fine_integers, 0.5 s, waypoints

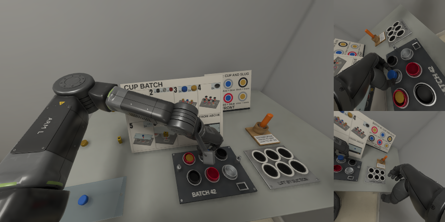R 300 -304 303, 0 0 -100, 100 0 0, 60, tips 15 10 124, 21 85 126, 4 85 125, -12 85 122, -27 83 111. L 408 -39 60, 0 1 -100, -56 83 0, 16, tips 15 -24 124, 15 -65 125, 7 -45 62, -10 -43 56, -22 -41 51. Base. Camera 156 24 461, 72 25 -65, 29 -96 -5
29992,-30369,30291,-22194,-22201,-3,6038,1509,950,12430,2093,8488,12551,409,8488,12538,-1239,8495,12168,-2662,8325,11076,40796,-3936,6015,-9185,30004,71,1564,1489,-2435,12407,1495,-6459,12549,687,-4538,6239,-1041,-4260,5583,-2194,-4143,5115,0,0,0

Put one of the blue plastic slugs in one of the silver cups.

29981,-30314,30303,-22194,-22206,-4,6025,1521,919,12431,2096,8448,12553,406,8505,12537,-1244,8530,12168,-2759,8661,10867,40841,-3930,5584,-9200,29977,-3,43,1579,-3619,12158,1638,-5226,12222,686,-4541,6233,-1016,-4250,5590,-2120,-4060,5182,9,14,-2
